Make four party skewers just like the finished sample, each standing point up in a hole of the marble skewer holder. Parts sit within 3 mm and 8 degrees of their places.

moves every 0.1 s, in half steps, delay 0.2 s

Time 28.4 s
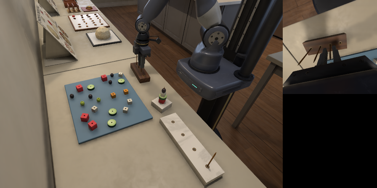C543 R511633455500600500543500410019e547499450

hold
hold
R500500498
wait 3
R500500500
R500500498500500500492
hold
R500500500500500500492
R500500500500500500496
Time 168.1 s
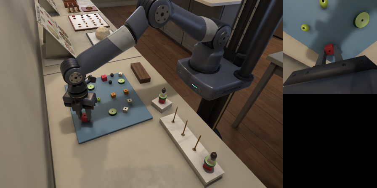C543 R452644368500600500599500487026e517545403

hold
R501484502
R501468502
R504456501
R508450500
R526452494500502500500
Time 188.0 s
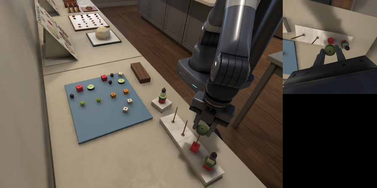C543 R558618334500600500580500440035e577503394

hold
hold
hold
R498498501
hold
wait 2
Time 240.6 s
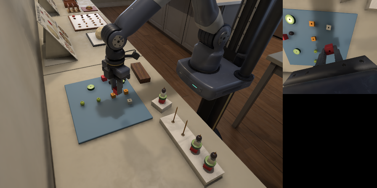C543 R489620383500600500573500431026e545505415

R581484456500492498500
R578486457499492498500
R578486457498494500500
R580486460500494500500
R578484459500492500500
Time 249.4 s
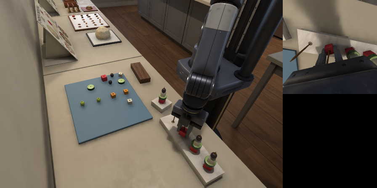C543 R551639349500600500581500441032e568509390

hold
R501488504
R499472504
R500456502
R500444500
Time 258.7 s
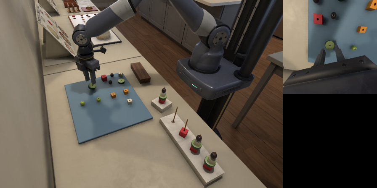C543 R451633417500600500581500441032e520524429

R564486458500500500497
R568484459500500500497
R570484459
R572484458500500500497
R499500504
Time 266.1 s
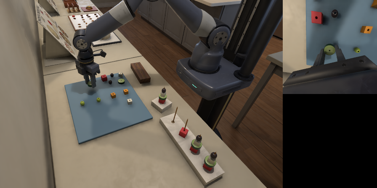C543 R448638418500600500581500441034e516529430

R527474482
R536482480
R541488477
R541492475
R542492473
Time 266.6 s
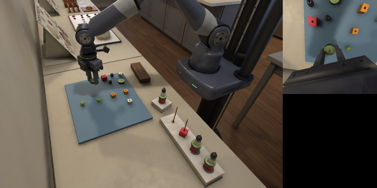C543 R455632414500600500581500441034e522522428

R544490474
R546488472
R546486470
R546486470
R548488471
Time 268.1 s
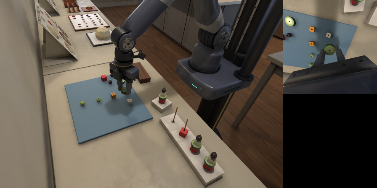C543 R495623387500600500581500441034e547504417

R556488466
R555488468
R553488470
R553488470
R553488468
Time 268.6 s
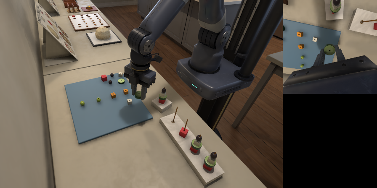C543 R510620377500600500581500441034e556500414

R553490470
R550490471
R548488471
R548488471
R546488472
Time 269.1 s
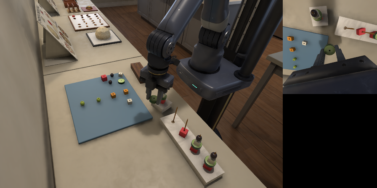C543 R525617367500600500581500441034e564498412

R544490472
R542492473
R541492475
R541492477
R541492477
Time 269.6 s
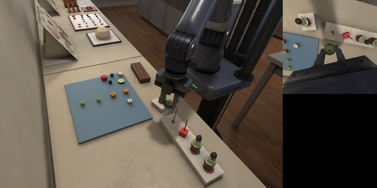C543 R536615360500600500581500441034e570496410

R539494476
R534498477
R531500481
R527502484
R521510489
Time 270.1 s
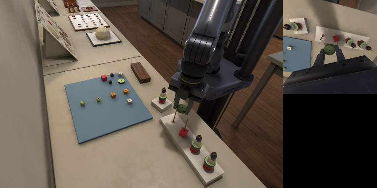C543 R547614353500600500581500441034e574496407

R516516494
R509518498
R502516500
R500512502
hold
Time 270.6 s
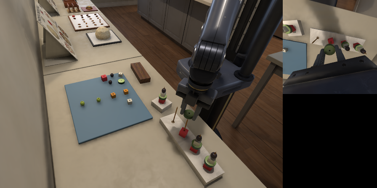C543 R551618350500600500581500441034e574498404

R500500502
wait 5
R499500504
hold
hold
R500498502
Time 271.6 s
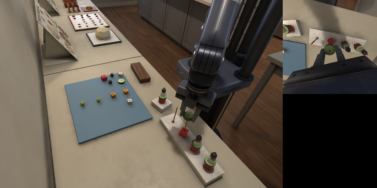C543 R551619350500600500581500441034e574498403

hold
R500500500
R501500496
hold
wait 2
R500500500
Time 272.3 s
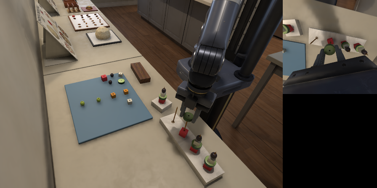C543 R551619350500600500581500441034e574499403

R501498496
R501498496
R500500500
R500502500
R502504500
R501504502
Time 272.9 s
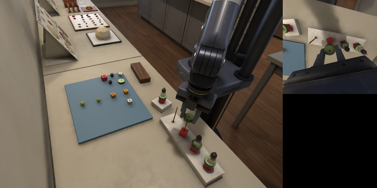C543 R551619349500600500581500441034e574499402

R500504502
R500504502
R500498502
hold
hold
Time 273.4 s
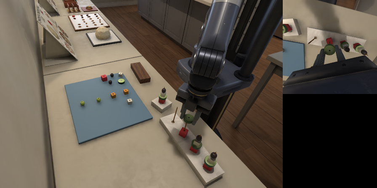C543 R551620349500600500581500441034e574499402

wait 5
R499496504
R499494506
R500496508
hold
hold
hold
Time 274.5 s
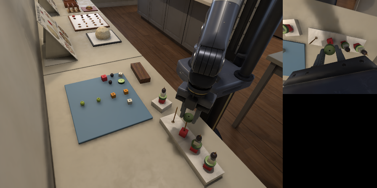C543 R551619349500600500581500441034e574499402

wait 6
R499500504
hold
hold
R500502502
R500504502
R500504502
hold
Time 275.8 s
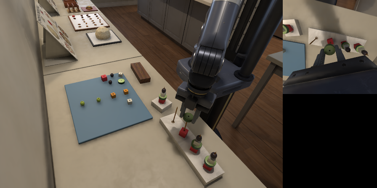C543 R551620350500600500581500441034e574499402

R500504502
R500506500
R500506500
R500506500
R500508500
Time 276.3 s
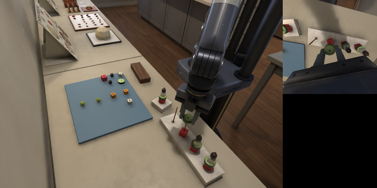C543 R551621349500600500581500441034e573500401

R500508500
R502508500
R502510500
R500510502
R500510502
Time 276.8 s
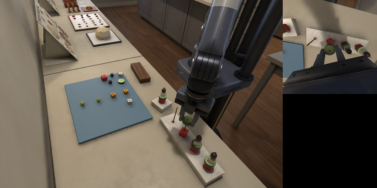C543 R551624349500600500581500441034e573501399

R499510504
R499510504
R500510502
R500510502
R500510502
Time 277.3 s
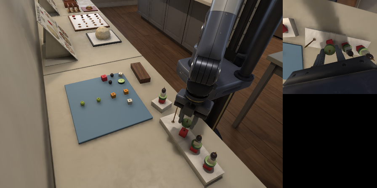C543 R551627349500600500581500441034e572503397

R501510502
R501510502
R500510502
R500510500
R500510500
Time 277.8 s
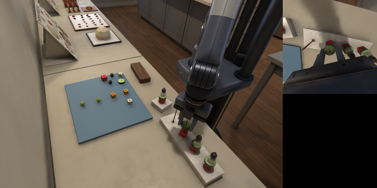C543 R551630349500600500581500441034e571504395

R500510502
R499510504
R501508502
R501504502
R500502502
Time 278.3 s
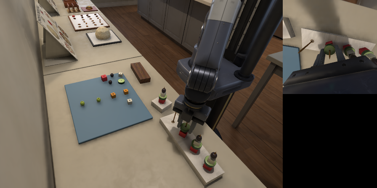C543 R551634349500600500581500441034e570506393

hold
R500500502
R500502502
hold
R500502502
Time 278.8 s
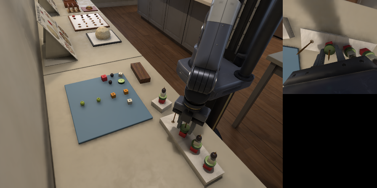C543 R551634349500600500581500441034e570506393

R500502502
R500502502
R500502502
R500502502
R500502502
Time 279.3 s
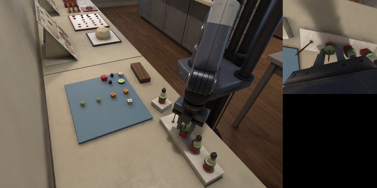C543 R551636349500600500581500441034e569507392

R501502502
R501502502
R500498502
hold
hold
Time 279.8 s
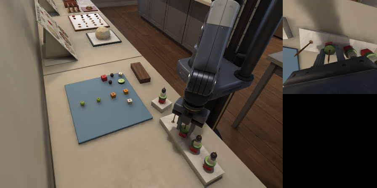C543 R551636349500600500581500441034e569507392

hold
hold
hold
R501500502500500500515
R501500502500500500513
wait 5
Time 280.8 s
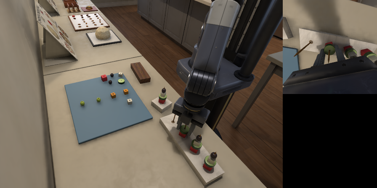C543 R551636349500600500581500441034e569507392

hold
R500496502
R500480502
R499462504
R501444504
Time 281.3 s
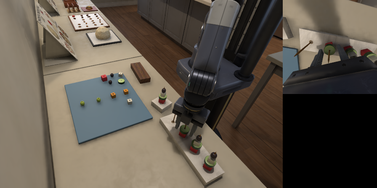C543 R551635349500600500581500441047e570506393

R501434504
R500438502
R498450501
R500470502
R501486502
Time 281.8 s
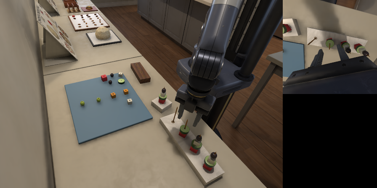C543 R551619349500600500581500441047e574499402

hold
R500498502
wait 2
R487498511498504500500
R474498522498510500503
R466498531500514500500
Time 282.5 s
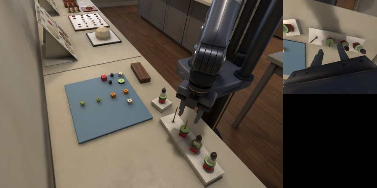C543 R550618350500600500580500440047e574498404

R460500536500516500496
R450502543500518500500
R445504548500520500500
R442508552500522500496
R442512554501524502500
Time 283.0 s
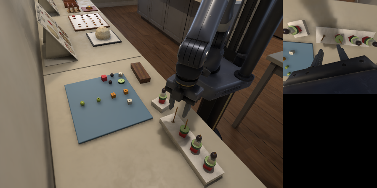C543 R539618358500600499571499430046e569497408

R437516555501526502500
R434520558500526500496
R430522561500528500500
R428520561500528500500
R430518559500526502500
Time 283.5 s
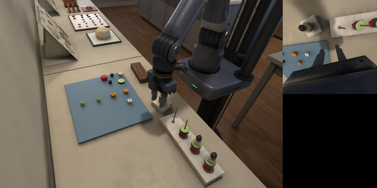C543 R522622373500600499552499415038e559499413

R434518560501524502500
R435520556502518500500
R438522551500508500500
R451532542500502502500
R465544533
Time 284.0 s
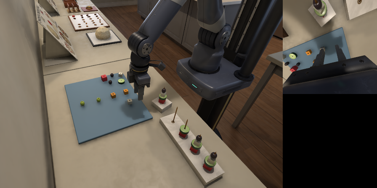C543 R502629390501600499533499406038e546504417

R483550519
R496550507
R502544500
R502534499
R502518499
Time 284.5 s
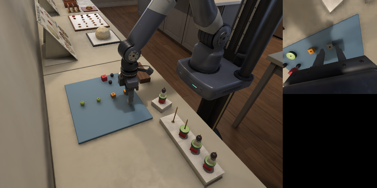C543 R497641395500600499533500406038e537511415

R502506500
R501502502
hold
hold
hold
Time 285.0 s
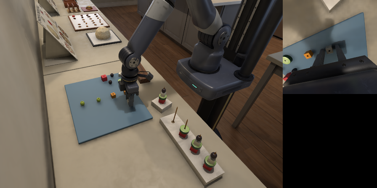C543 R497645394500600499533500406038e535513414

R500504502
R499506504
R499504504
hold
hold
R502500500500500500496
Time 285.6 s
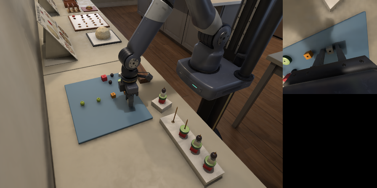C543 R497646395500600499533500406038e534514414

hold
R500500502500500500496
R500498502
R502498500500500500496
R502498500
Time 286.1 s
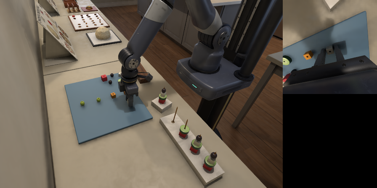C543 R497646395500600500533500405031e534514414

R501498502500500500496
R500498502
R500500500500500500496
hold
R501500502500500500496
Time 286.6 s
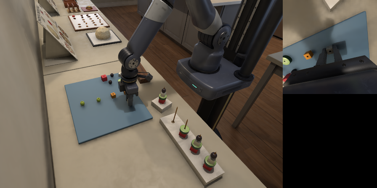C543 R497646395500600500533500406020e534514414

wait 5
R502500500
hold
hold
R502500500
hold
R502498500
R502486500
R502470500
R503456503
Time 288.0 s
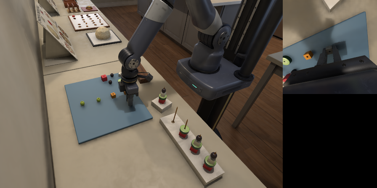C543 R497645395500600500533500406020e535513414

R506448499500498500500
R517450488500492500500
R529454474500484500500
R542462463500480500500
R552468457500478500500
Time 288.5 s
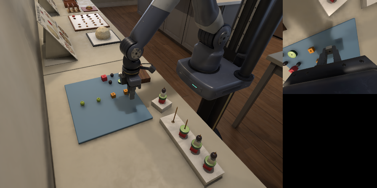C543 R502631390499600500541500409020e544505417

R558470455500478500500
R561470453498476500500
R563472454499476498500
R563472452500476498500
R564472450500476500500
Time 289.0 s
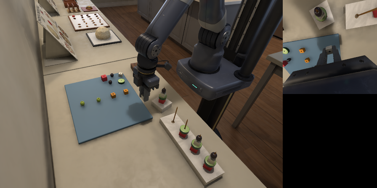C543 R518623377500600500560500420020e557500414

R564472450498476500500
R564472450499476498500
R563472452500476498500
R561472453500478500500
R558476455498482500500
